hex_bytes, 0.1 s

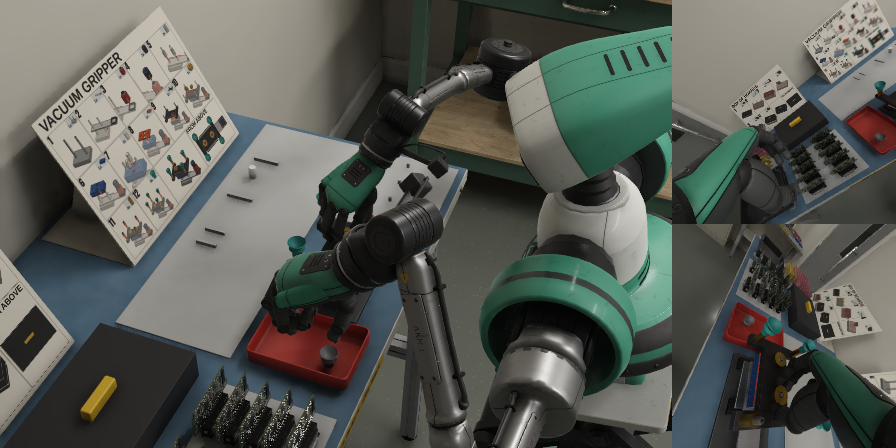R 22 1060 1177, -11 99 12, -72 1 -69, 23, tips 15 28 124, 24 67 125, 7 66 126, -10 40 66, -21 39 60. L -22 819 747, 0 100 0, 93 0 -37, 34, tips 15 -23 124, 24 -71 125, 7 -71 125, -10 -40 66, -21 -39 60. Base. Camera 1169, 0 66 75, 100 0 0

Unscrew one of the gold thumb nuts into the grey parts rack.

7FB7F77FF7AE80161EEE28078527ED7FB7DF7FC7FA7D77F38007FF7EC8037FE7E9800800800800800800A6D800800800800800800800800800800800800800800800800800800
